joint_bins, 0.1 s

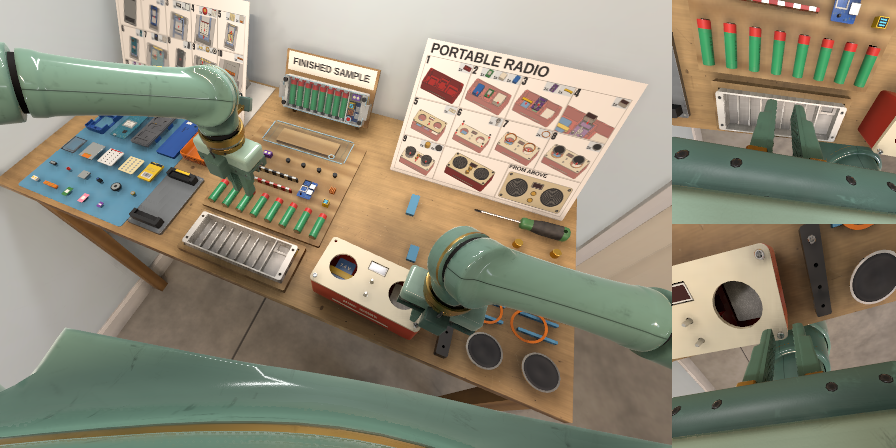R joints 45 35 -79 125 87 -117 140, 279 -109 97, -1 1 -100, -29 -96 -1, 21. L joints 89 46 -110 95 106 -79 56, 466 260 139, 0 0 -100, -30 -95 0, 18. Torso joints 416. Base. Camera 109 12 638, 52 9 -85, 17 -98 0

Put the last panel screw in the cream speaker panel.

130 137 134 126 130 133 111 49 128 128 128 128 128 128 128 41 128 128 128 128
